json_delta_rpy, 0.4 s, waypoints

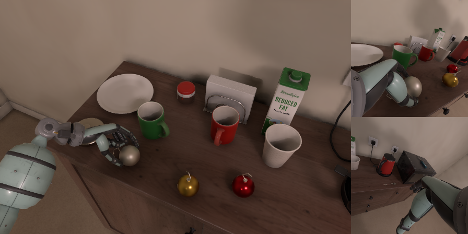R 454 6 1259, 0 0 -100, 100 0 0, 96, tips 15 -12 123, 21 106 124, 4 106 125, -13 107 122. L 296 617 897, 45 -61 -66, -80 -60 0, 36, tips 15 -12 124, 15 -82 125, 7 -44 64, -10 -42 56. Camera 302 171 1561, 19 61 -77, 95 -33 -2

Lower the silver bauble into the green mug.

{"left": {"position": {"x": 0.0, "y": -1.0, "z": 12.7}, "rotation": {"roll": 11.4, "pitch": 8.0, "yaw": -3.9}, "grip": 0.22, "thumb": {"thumb_x": 0.6, "thumb_y": -8.7, "thumb_z": -0.8}, "index": {"index_x": 0.6, "index_y": 8.6, "index_z": -0.6}, "middle": {"middle_x": 0.0, "middle_y": -1.0, "middle_z": -0.8}, "ring": {"ring_x": 0.0, "ring_y": -0.9, "ring_z": -0.9}}}
